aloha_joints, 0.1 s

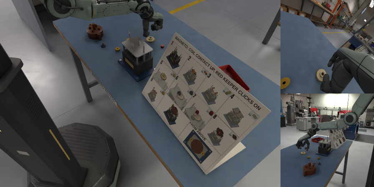R joints 50 21 58 20 -46 -34, 528 -420 46, 0 0 -100, 91 -42 0, 18, tips 22 30 129, 23 82 130, 8 53 90, -13 48 80. Torso joints 830. Base. Camera -461 -545 738, 63 12 -77, 17 -99 -2
[0.866, 0.365, 1.010, 0.354, -0.808, -0.597, 0.16, 0.022, 0.030, 0.129, 0.023, 0.082, 0.130, 0.008, 0.053, 0.090, -0.013, 0.048, 0.080, 0.830, 0.000, 0.000, 0.000]

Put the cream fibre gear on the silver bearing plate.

[0.866, 0.372, 0.983, 0.361, -0.789, -0.607, 0.16, 0.022, 0.030, 0.128, 0.023, 0.082, 0.130, 0.008, 0.053, 0.090, -0.013, 0.048, 0.080, 0.830, 0.000, 0.000, 0.000]
